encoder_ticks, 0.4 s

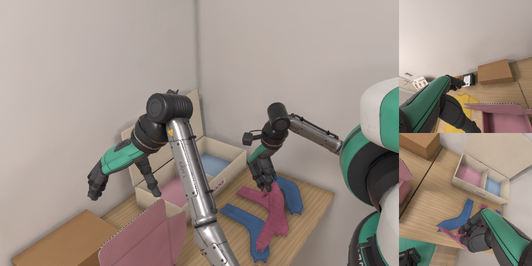R joints -24 47 43 138 57 -115 56, 261 -391 230, -30 32 -90, 64 -63 -44, 0, tips 15 39 124, 22 51 126, 3 51 125, -12 47 122, -28 49 109. L joints 77 -16 -35 71 10 -110 40, 547 -95 430, 0 0 -100, -100 0 0, 96, tips 15 12 123, 21 -106 124, 4 -106 125, -13 -107 122, -28 -104 102. Torso joints 322. Base. Camera 300 486 913, 14 -85 -50, -99 -15 -3
1774,2577,2538,3615,2700,740,2680,0,15,39,124,22,51,126,3,51,125,-12,47,122,-28,49,109,2924,1861,1653,2852,2159,801,2507,96,15,12,123,21,-106,124,4,-106,125,-13,-107,122,-28,-104,102,322,0,0,2048

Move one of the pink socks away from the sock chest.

1529,2481,2797,3637,2797,789,2550,0,17,57,117,20,41,121,4,47,123,-12,48,122,-28,49,109,2925,1861,1653,2851,2158,801,2507,96,15,12,123,21,-106,124,4,-106,125,-13,-107,122,-28,-104,102,322,0,0,2048
